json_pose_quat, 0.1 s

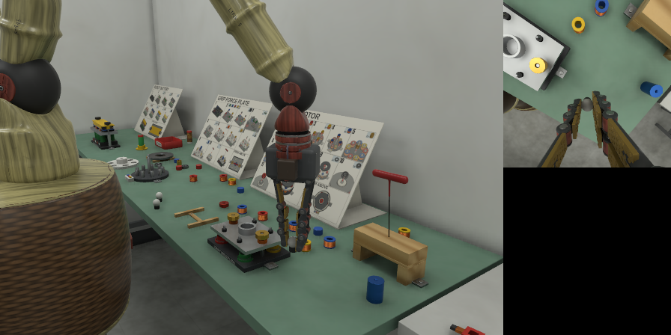R 465 -327 105, 1 -1 -100, 70 -72 2, 19. Base. Camera 98 -934 449, 40 87 -28, 91 -42 -1
{"arm": {"position": [0.465, -0.327, 0.105], "rotation": [0.008, 0.926, 0.376, 0.002], "gripper": 0.019}, "base": [0.000, 0.000, 0.000]}

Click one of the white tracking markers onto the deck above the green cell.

{"arm": {"position": [0.444, -0.275, 0.113], "rotation": [0.004, 0.894, 0.448, 0.000], "gripper": 0.000}}
